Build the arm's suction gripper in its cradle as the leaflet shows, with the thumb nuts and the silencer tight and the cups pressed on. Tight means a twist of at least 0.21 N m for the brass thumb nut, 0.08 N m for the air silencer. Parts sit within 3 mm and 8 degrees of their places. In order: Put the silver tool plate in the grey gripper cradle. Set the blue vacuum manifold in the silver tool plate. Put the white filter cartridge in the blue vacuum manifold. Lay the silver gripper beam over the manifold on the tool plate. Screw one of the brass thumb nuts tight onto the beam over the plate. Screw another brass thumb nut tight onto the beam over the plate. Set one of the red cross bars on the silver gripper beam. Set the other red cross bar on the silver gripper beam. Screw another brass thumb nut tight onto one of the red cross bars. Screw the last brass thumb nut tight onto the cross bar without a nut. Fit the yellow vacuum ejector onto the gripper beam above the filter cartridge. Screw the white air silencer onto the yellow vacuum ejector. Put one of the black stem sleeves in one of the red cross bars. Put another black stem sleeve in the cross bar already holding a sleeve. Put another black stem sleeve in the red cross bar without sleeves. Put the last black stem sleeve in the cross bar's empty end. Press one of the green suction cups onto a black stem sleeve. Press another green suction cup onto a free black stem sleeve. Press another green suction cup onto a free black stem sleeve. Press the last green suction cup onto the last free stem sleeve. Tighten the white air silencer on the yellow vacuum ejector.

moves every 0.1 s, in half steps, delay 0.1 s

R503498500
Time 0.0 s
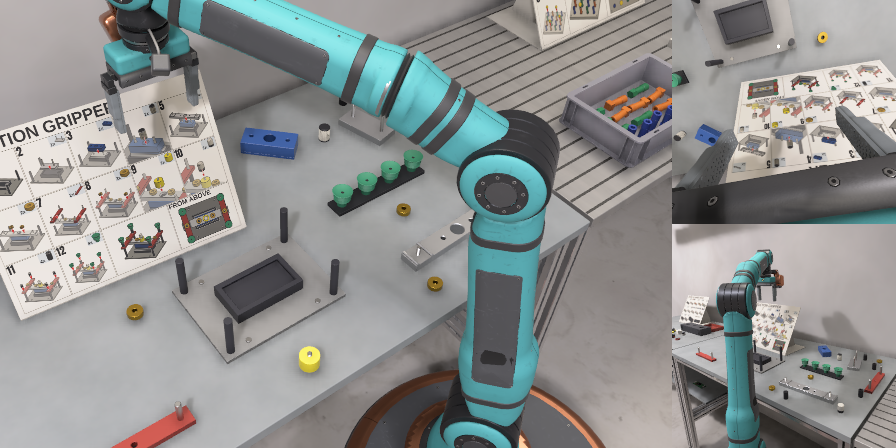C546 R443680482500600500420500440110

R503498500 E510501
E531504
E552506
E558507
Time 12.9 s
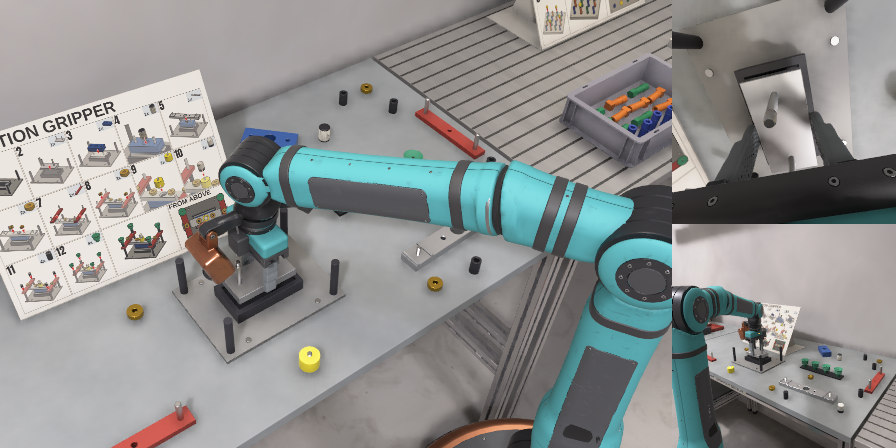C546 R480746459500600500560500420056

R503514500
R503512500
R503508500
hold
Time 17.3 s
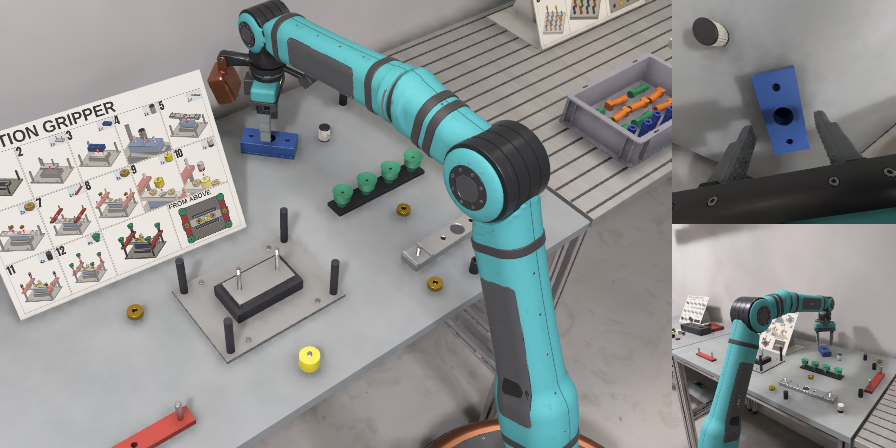C546 R480745557500600500486500401066

R502498500
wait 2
R502514500500502500500
R502532498
R500548498
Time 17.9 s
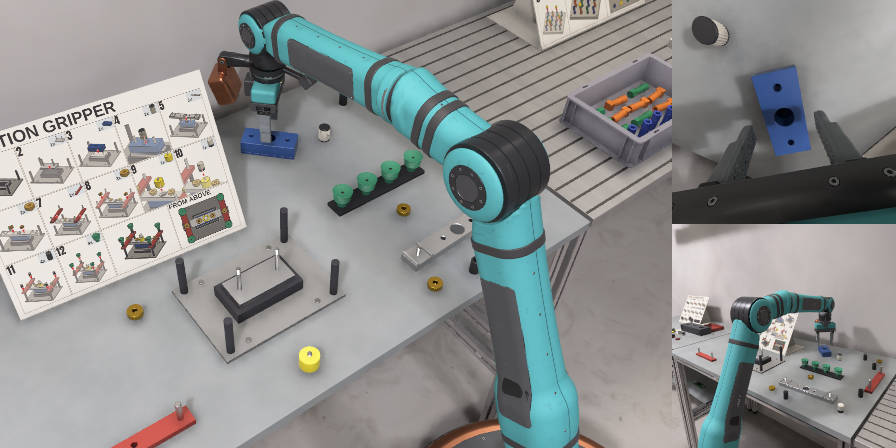C546 R480746557500600500486500401066

R500552498
R500540498
R502526500
R502510500
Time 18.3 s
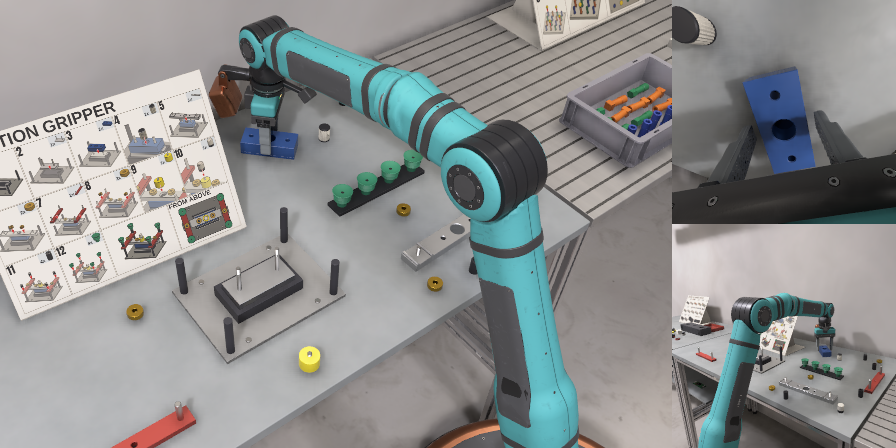C546 R480754557500600500486500401066

hold
hold
R502498498500500502477
hold
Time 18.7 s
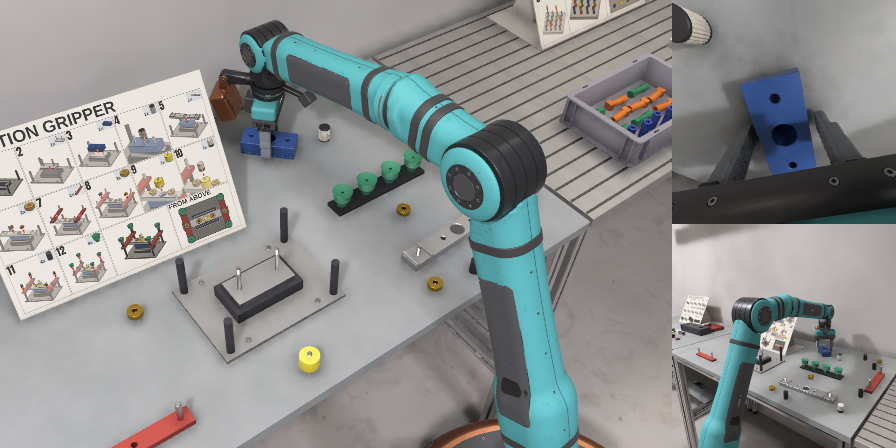C546 R480755557500600500486500401066

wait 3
R502498500500500500492
hold
hold
R500472498
R501444494
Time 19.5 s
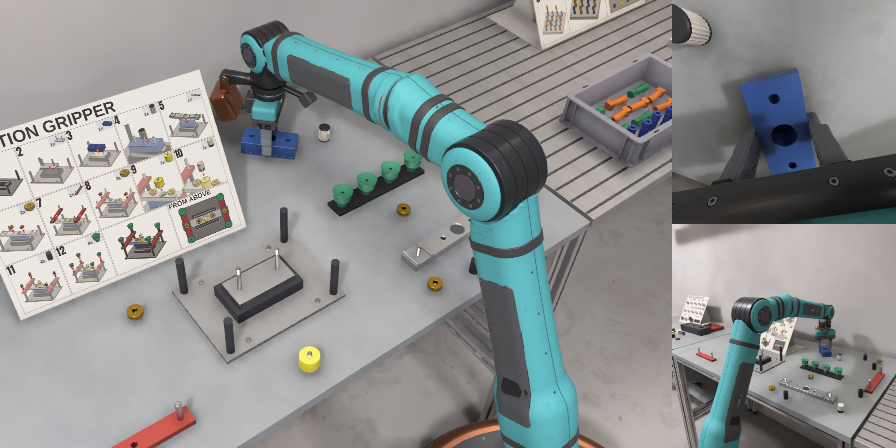C546 R480755557500600500486500401050

R502404484500496500500
R502374473502494500500
R501360465502492500500
R501356462500492500500
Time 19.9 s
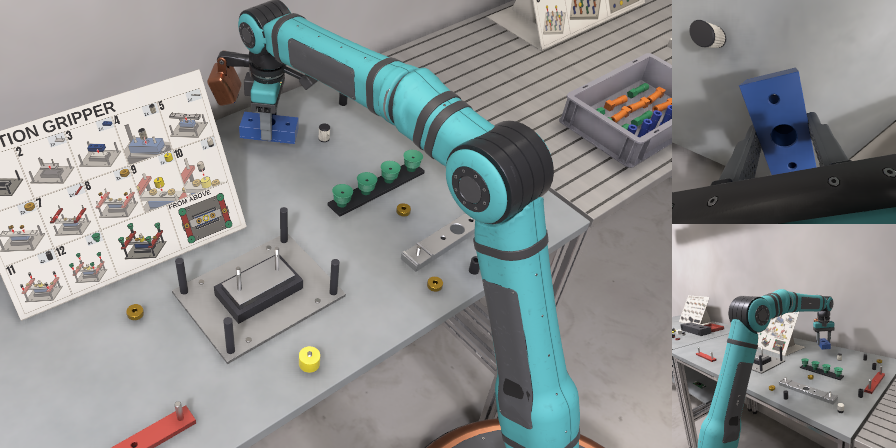C546 R480738553500600501488501401050

R501358460500492500500
R502358460500492500500
R502358456500490500500
R502366450500488500500
